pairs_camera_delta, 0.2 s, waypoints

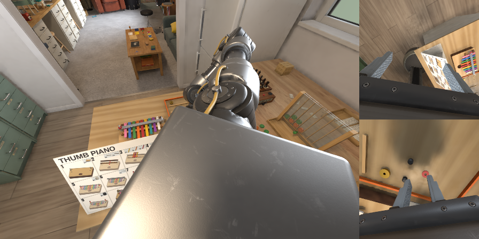R 66 99 745, 0 61 79, 76 51 -40, 34. L -569 90 210, 0 62 79, 41 -72 56, 110. Head -66 52. Camera 1500, 0 -62 -79

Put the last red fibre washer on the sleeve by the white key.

R: position x=+4 y=+25 z=+3 rotation rx=-0.1 ry=-0.6 rz=-0.7 | L: position x=-1 y=+0 z=+1 | head pan=+0.1 tilt=+0.0
